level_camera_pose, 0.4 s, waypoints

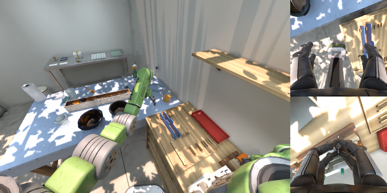R 586 691 115, 0 100 0, 10 0 99, 0, tips 19 -8 146, 18 7 146, -18 6 146, -18 -7 146. L 1 560 520, 0 100 0, 100 0 6, 126, tips 18 74 147, 18 -74 147, -18 -74 147, -18 74 147. Base. Camera 841, 0 69 73, 100 0 0
R647673279500600500510500599000t500500500i500500500m500500500r500500500 L500640380500600500600500506126t500500500i500500500m500500500r500500500 B500500500

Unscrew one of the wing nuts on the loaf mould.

R647673279499600500432500573000t500509495i500486493m500487493r500517492
